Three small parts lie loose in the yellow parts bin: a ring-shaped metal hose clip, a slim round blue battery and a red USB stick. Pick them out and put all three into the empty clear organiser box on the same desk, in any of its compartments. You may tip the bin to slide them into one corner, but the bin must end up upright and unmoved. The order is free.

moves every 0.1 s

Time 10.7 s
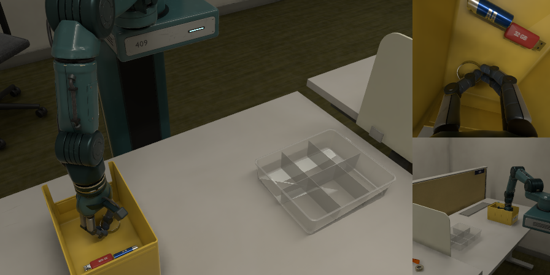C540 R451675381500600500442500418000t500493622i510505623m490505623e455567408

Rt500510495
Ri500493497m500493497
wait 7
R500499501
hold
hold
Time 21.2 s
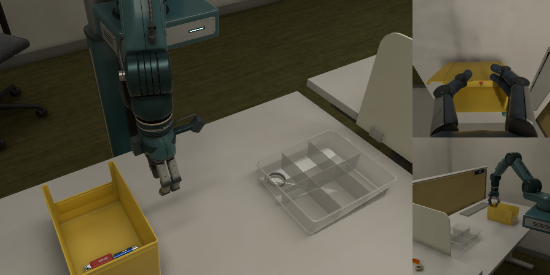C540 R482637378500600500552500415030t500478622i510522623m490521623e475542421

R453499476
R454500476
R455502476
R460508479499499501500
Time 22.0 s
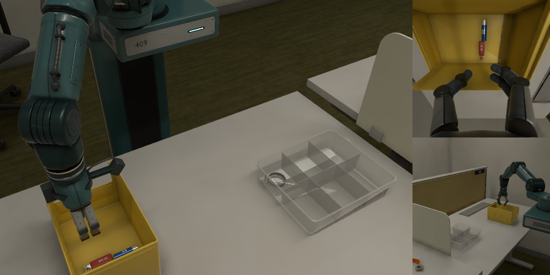C540 R451647361500600500554500416030t500478622i510522623m490521623e456560410

R500523500
R501519501
R500516501
R500512501
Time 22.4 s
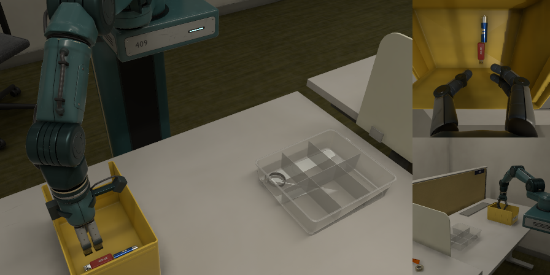C540 R451656361500600500554500416030t500478622i510522623m490521623e455566408

R500507501
R500503502
R500501502
R500500501
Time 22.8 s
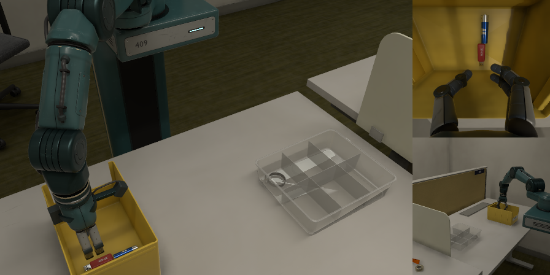C540 R451659361500600500554500416030t500478622i510522623m490521623e455568408

hold
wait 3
R501499502
R502499502
hold
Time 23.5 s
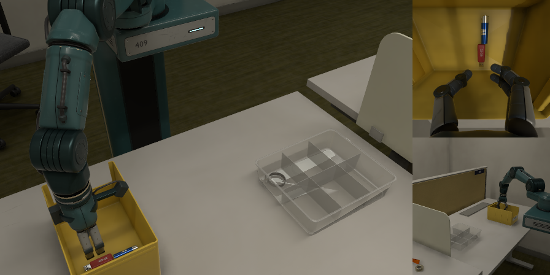C540 R451659361500600500554500416030t500478622i510522623m490521623e456568408

hold
hold
R500506501500501500500
R501513501500502500500
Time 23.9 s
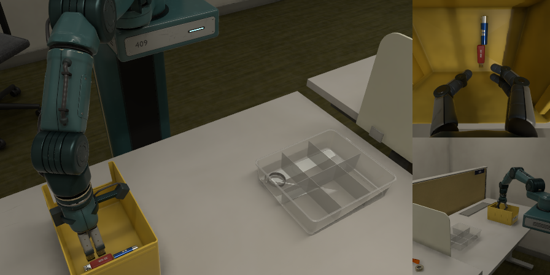C540 R451660361500600500553500415030t500478622i510522623m490521623e456569407

R502520502500503500500
R502525502500504500500
R501523502
R500518501
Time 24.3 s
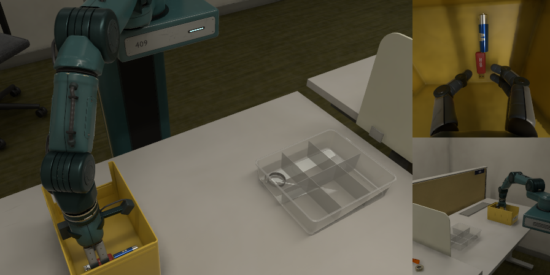C540 R452671361500600501550501413030t500478622i510522623m490521623e456577407

R500513501
R500509501
R500505501
R500502501
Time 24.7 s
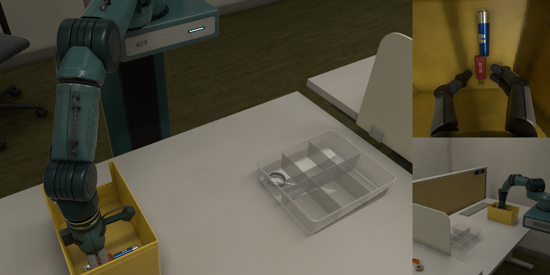C540 R452675361500600500550500413030t500478622i510522623m490521623e456582407

R500500501
R500500501
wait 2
Rt500505500i500496500m500495500
hold
Rt500505500i500496500
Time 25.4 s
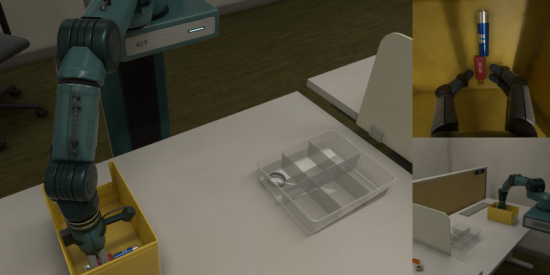C540 R452675361500600500550500413024t500481622i510519623m490518623e456582407

Rt500505500i500496500m500495500
Rt500505500i500496500m500496500
Rt500505500i500496500m500496500
Rt500499500i500496500m500501500
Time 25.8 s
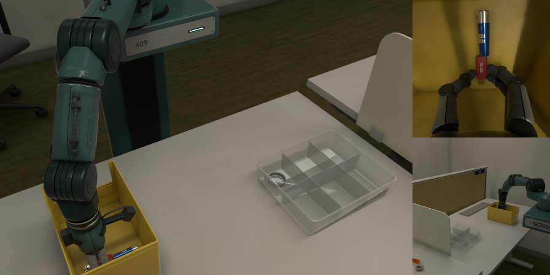C540 R452675361500600500550500413016t500485622i510516623m490515623e456582407

Rt500501500i500500501m500499500
Rt500506498i500497499m500496499
Rt500510496i500495498m500492498
Rt500512495i500493497m500491497
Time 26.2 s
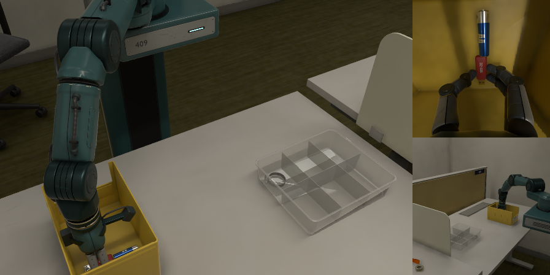C540 R452675361500600500550500413015t500486622i510515623m490514623e456582407

Ri500492497
Rm500491497
hold
hold
R500494501
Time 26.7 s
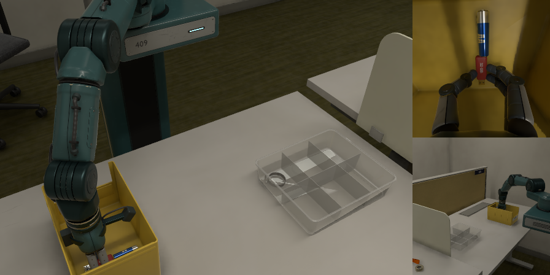C540 R452675361500600500550500413014t500486622i510514623m490514623e456582407

R500488501
R500479501
R500470502
R500460502
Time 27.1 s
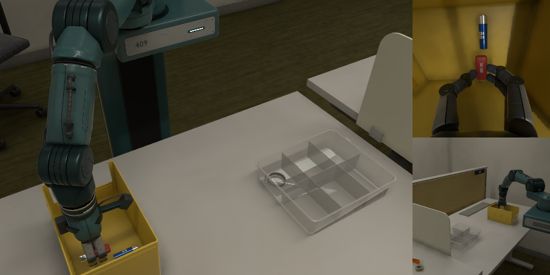C540 R452666361500600500550500413014t500486622i510514623m490514623e456574407

R501452501
R502449502
R506452503
R519460507
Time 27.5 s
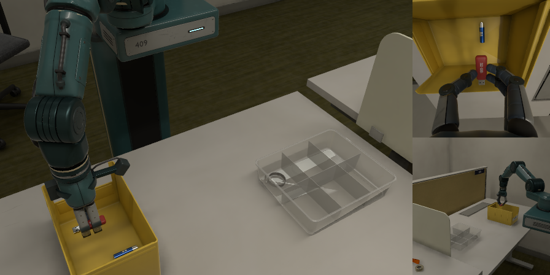C540 R454643362500600500550500413014t500486622i510514623m490514623e457557411

R533471511500500499500
R543484513
R547493514
R548498515
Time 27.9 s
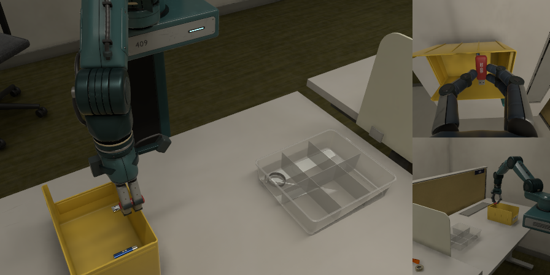C540 R473637368501600500550499413014t500486622i510514623m490514623e468548415

R547499515499500499500
R547499515
R548499515
R548500515
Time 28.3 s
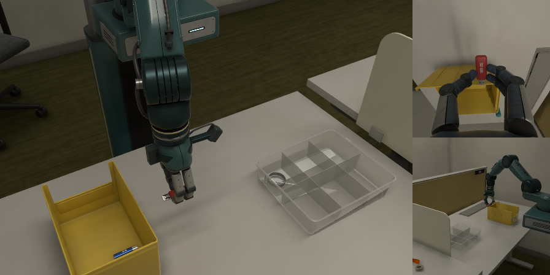C540 R492637373501600498550498413014t500486622i510514623m490514623e481545419

R547500515500499499500
R547499515
R547499515499500499500
R547499514
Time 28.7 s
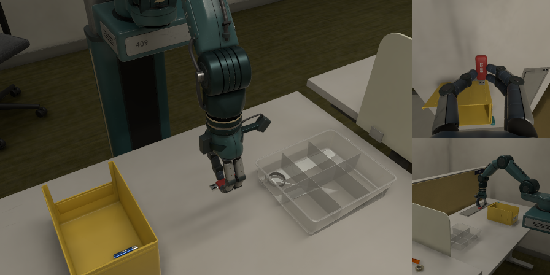C540 R516637380502600498550497414014t500486622i510514623m490514623e494545424

R547499514
R547499515
R547500515499499499500
R546502514
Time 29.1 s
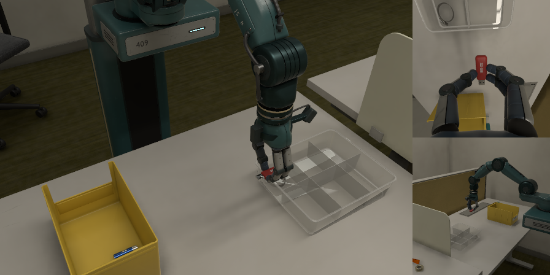C540 R535637386502600497551496414014t500486622i510514623m490514623e507548428

R545505514
R541509513500500499500
R535513511
R527517508499500499500
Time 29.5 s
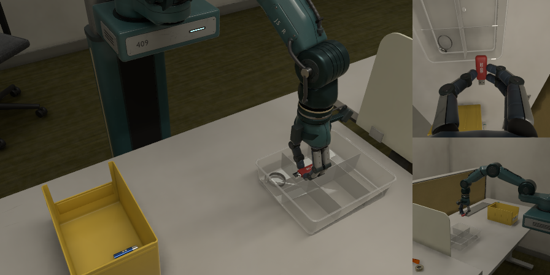C540 R554641392503600497551496414014t500486622i510514623m490514623e518556431

R520520507
R513521505
R508520503
R504517501
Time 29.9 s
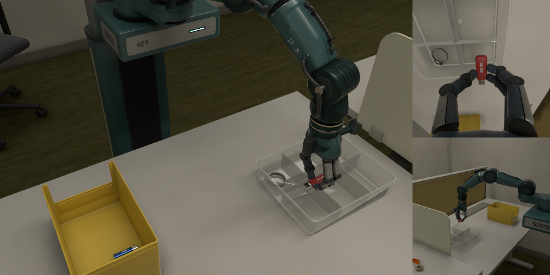C540 R561651394503600497551496414014t500486622i510514623m490514623e524565432

R501514501
R499511501
R499507501
R499504501
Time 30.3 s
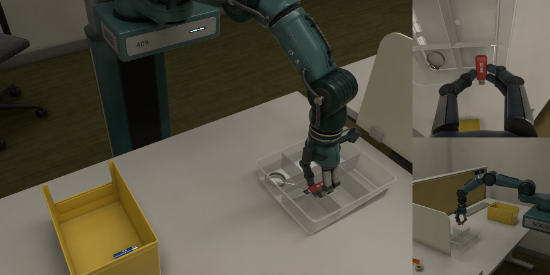C540 R562656394503600496551495414014t500486622i510514623m490514623e525569432

R499501500
hold
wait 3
R498499500
R497499500
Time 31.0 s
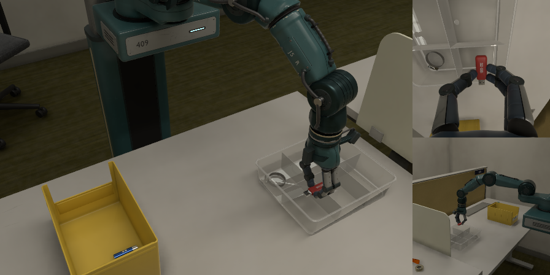C540 R562656394503600496551495414014t500486622i510514623m490514623e525570431

hold
hold
hold
R499506500
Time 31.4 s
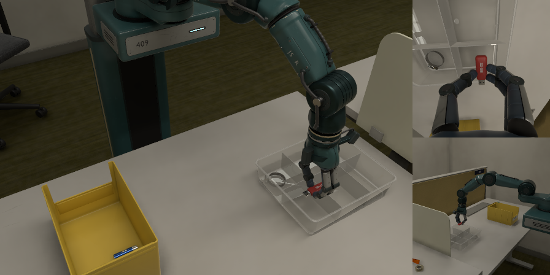C540 R561657394503600496551495414014t500486622i510514623m490514623e525569431

R499514500499500499500
R499523500t500510497i500491497m500490497
R498528500
R499526499
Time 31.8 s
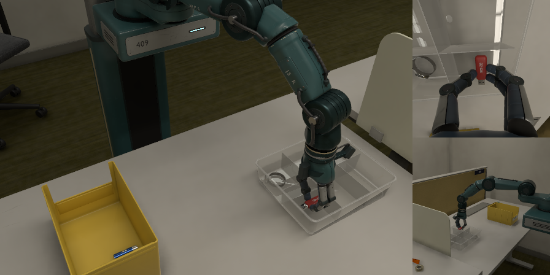C540 R561668393504600496551494414014t500486622i510514623m490513623e525578431

R499520500
R499514501
R498509501
R498506501
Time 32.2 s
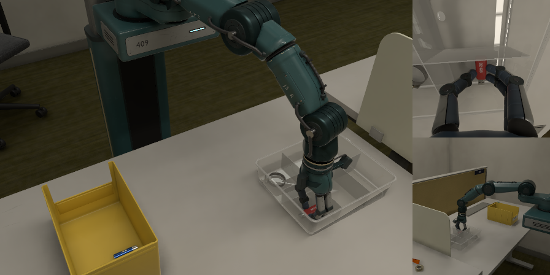C540 R561673393504600496551494414014t500486622i510514623m490513623e525585431

R498503500
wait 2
R499499501
hold
Rt500508497i500494498m500493497
Rt500503499i500498499m500498499
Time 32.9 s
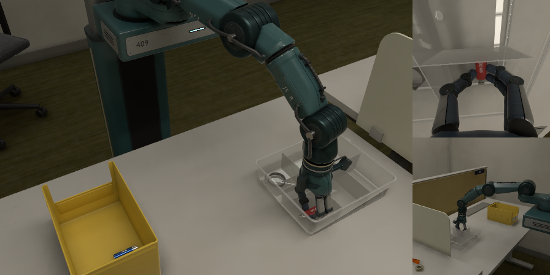C540 R562674393504600495551494414014t500486622i510514623m490513623e525587431

Rt500499500i500501500m500501500
Rt500498500i500502500m500502500
Rt500497500i500503500m500503500
Rt500497500i500503500m500503500
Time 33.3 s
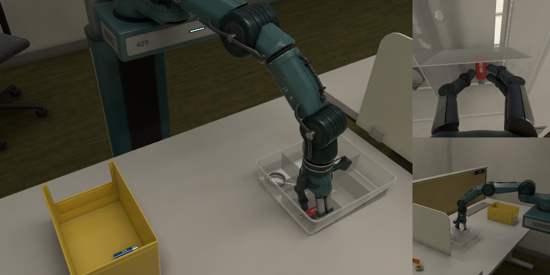C540 R562674393504600495551494414018t500484623i510516623m490515623e525587431

Ri500502500
hold
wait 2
R498490501t500499500i500501501m500502500
R498480501
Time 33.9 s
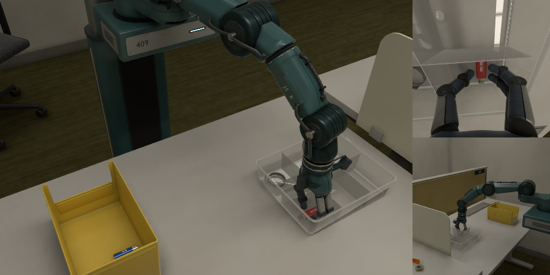C540 R561673393504600495551494414023t500481623i510518623m490518623e525585431

R498469501i500501500m500501500
R498460501
R496453500500502500500
R492450499500507500500
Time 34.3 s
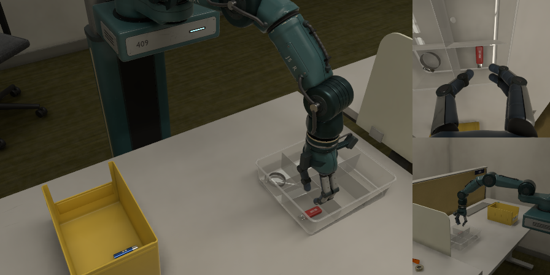C540 R561656393504600495550493413025t500480623i510519623m490519623e524569431

R481453496501516500500
R471460494501525500500
R466472492501531501500
R464483491501533501500
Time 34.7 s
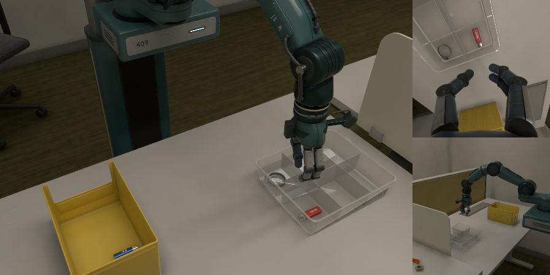C540 R550639390503600494517494402025t500480623i510519623m490519623e517553432

R463491490501533500500
R463495491501533500500
R463497491501534500500
R463499491501534500500
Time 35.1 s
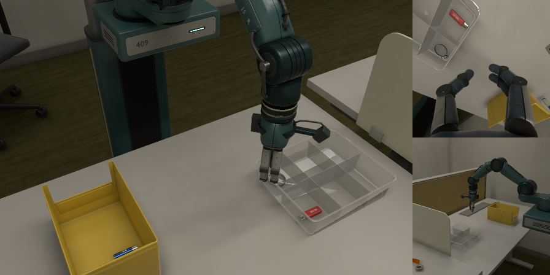C540 R534637386500600495466496406025t500480623i510519623m490519623e509548430

R463499491501533500500
R463500491501533500500
R463500491501534500500
R463499491501534500500
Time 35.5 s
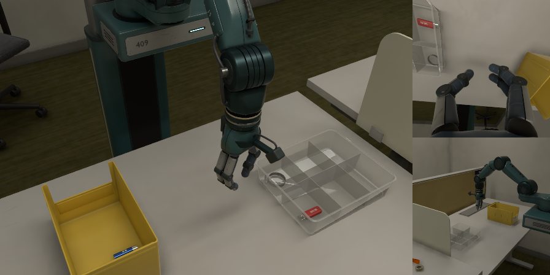C540 R518637381498600497424497436025t500480623i510519623m490519623e501546427

R463499491500533500500
R463499491500533500500
R463500491500533500500
R463500490500534499500
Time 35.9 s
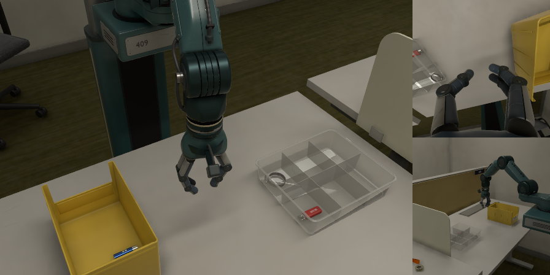C540 R502637377498600499402498482025t500480623i510519623m490519623e492546424

R464499490500534499500
R463499491500533499500
R463500492500533500500
R464500491500533500500
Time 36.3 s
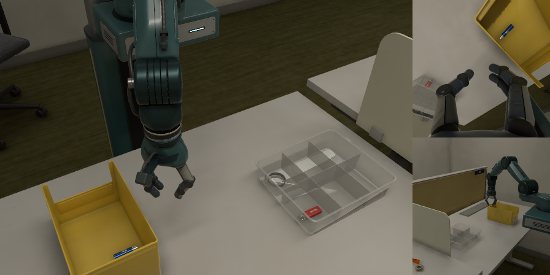C540 R488637373499600500404499527025t500480623i510519623m490519623e483548421

R464501491500533499500
R464502491500533499500
R466507492500531500500
R471514493499527500500
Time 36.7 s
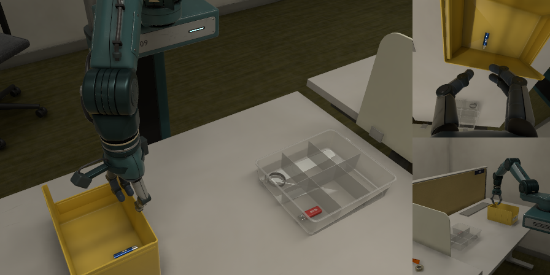C540 R471639368500600501433499575025t500480623i510519623m490519623e474551417

R479522495499519500500
R487527497500512500500
R494527499
R498524501499501500500
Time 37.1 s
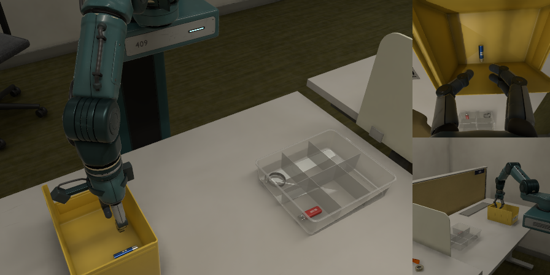C540 R464650366500600501450499587025t500480623i510519623m490519623e469560413

R500519501
R500515501
R500512501
R500508501
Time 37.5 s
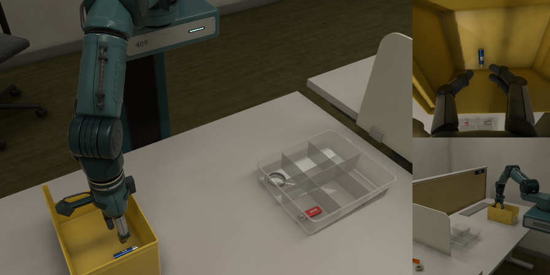C540 R464657367500600500450500587025t500480623i510519623m490519623e469565412

R500504501
hold
R500500501
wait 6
R501499501
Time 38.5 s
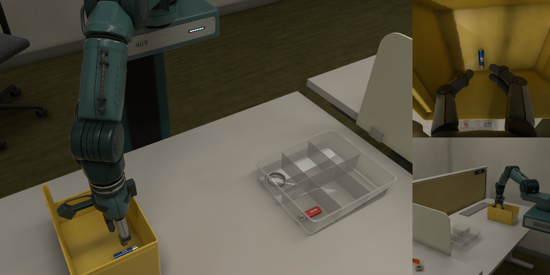C540 R464659367500600500450500587025t500480623i510519623m490519623e469565411

hold
hold
hold
R500506501
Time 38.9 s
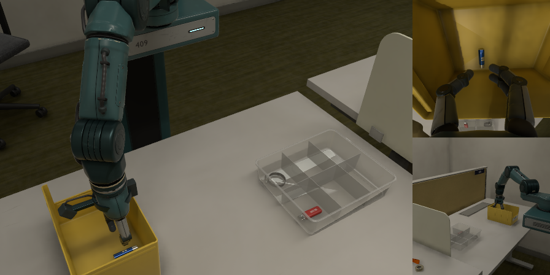C540 R465659367500600500450500587025t500480623i510519623m490519623e469565411

R500513501
R501520502
R501525503
R501524502
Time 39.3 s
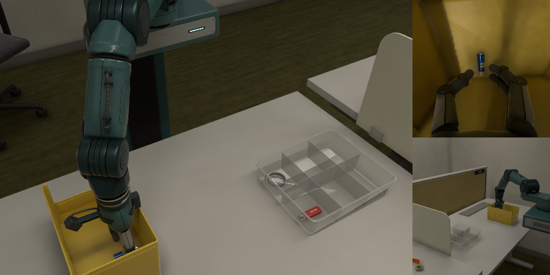C540 R465667367500600500450500587025t500480623i510519623m490519623e469572410

R500519501
R500513501
R500508501
R500505501
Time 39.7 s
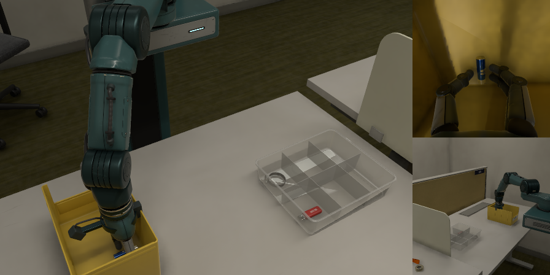C540 R465674367500600500450500587025t500480623i510519623m490519623e469577409

R500503501
hold
Rt500499499
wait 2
Rt500504500i500496500m500496500
Ri500495500m500495500
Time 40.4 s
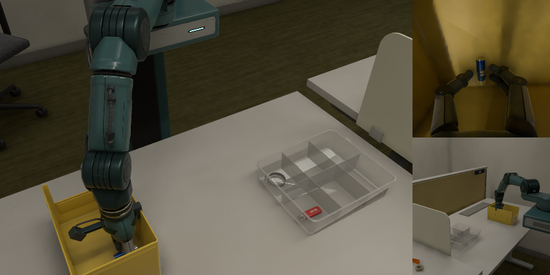C540 R465675367500600500450500587024t500480622i510519623m490519623e469578409

hold
Rt500504500i500495500m500495500
Rt500504500i500495500m500495500
Rt500504500i500495500m500495500
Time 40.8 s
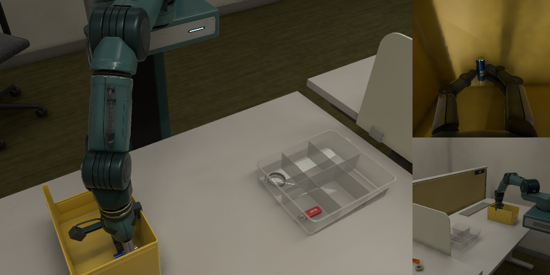C540 R465675367500600500450500587014t500485622i510513623m490513623e469578409

Ri500495500m500495500
Ri500499499m500499499
Rt500506497i500496498m500496498
R500501500t500511495i500493497m500493497
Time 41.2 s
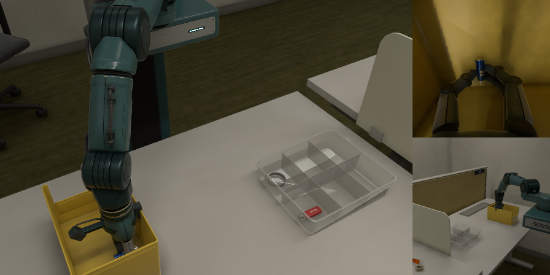C540 R465675367500600500450500587012t500486622i510512623m490512623e469578409

Rt500511495i500492497m500492497
Ri500492497
Rm500492497
hold
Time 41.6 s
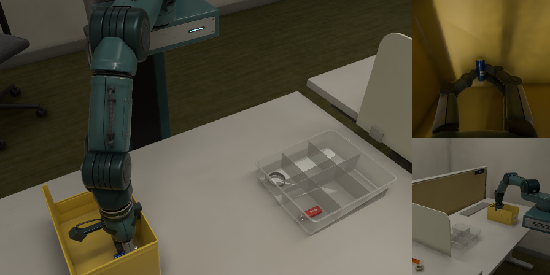C540 R465675367500600500450500587010t500487621i510511623m490512623e469578409

hold
R500494501
R500488501
R499478501
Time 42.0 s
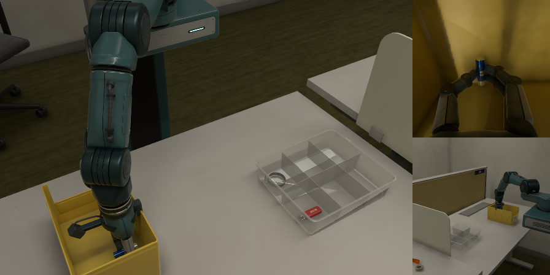C540 R465671367500600500450500587010t500487621i510511623m490511623e469576409

R499469501
R500459501
R500452502
R500449502
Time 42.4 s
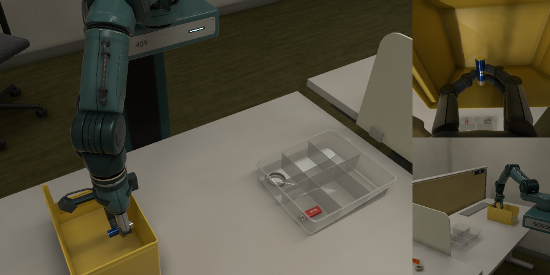C540 R465653367500600499450501587010t500487621i510511623m490511623e470562412

R502450502501498500500
R512456508501488500500
R523465514500478500500
R531478518500473500500
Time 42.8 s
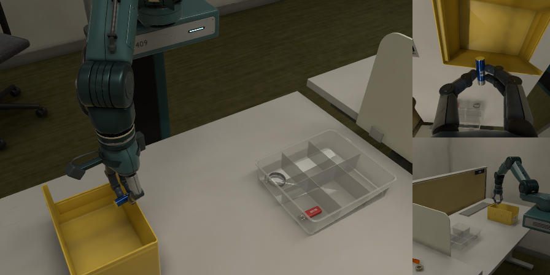C540 R471636370500600499436501577010t500487621i510511623m490511623e474548419

R534490521501470500500
R535497521501468500500
R535499521500467500500
R535499521500468500500
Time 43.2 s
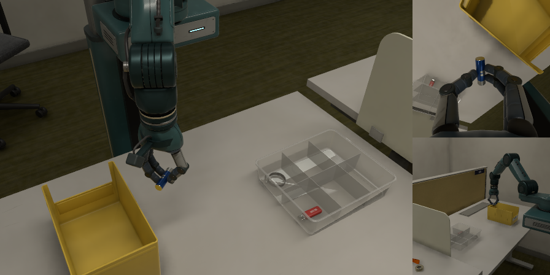C540 R488634381500600500405500532010t500487621i510511623m490511623e484542426

R535499521500468500500
R535500521500468500500
R534500521501468500500
R534499520501468500500
